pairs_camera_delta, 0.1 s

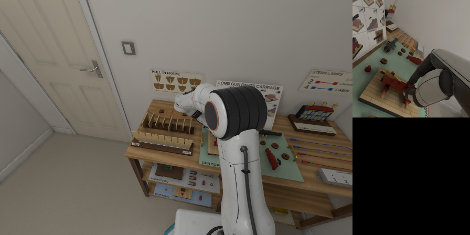R 235 92 832, 27 72 64, 94 -5 -34, 0, tips 22 54 176, 23 79 178, 9 64 89, -14 61 80, -31 59 72. Base. Camera 1538, 0 -72 -70

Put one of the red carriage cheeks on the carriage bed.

position x=-3 y=+0 z=+0 rotation rx=-0.6 ry=+2.2 rz=-1.8 grip=+1 thumb thumb_x=+3 thumb_y=+18 thumb_z=-6 index index_x=+3 index_y=-18 index_z=-7 middle middle_x=+0 middle_y=+0 middle_z=+0 ring ring_x=+0 ring_y=+0 ring_z=+0 little little_x=+1 little_y=+0 little_z=+1 | base forward=+0 left=+0 turn_left=+0.0
